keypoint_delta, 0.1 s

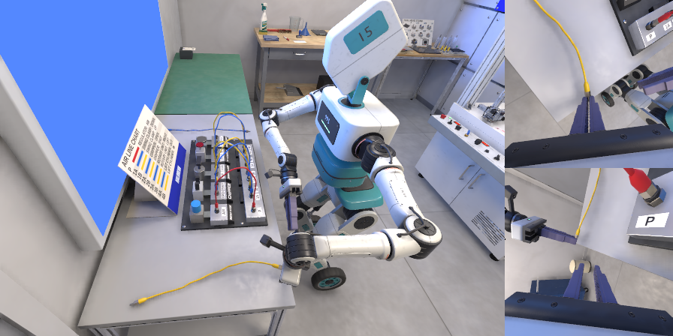R 191 765 565, 5 49 -87, -13 87 48, 24. L 153 770 406, 4 95 30, 26 -30 92, 4. Base. Camera 816, 4 65 76, 100 -6 0

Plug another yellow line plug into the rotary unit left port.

R501500500 L522508525501483533495485547 B500500500
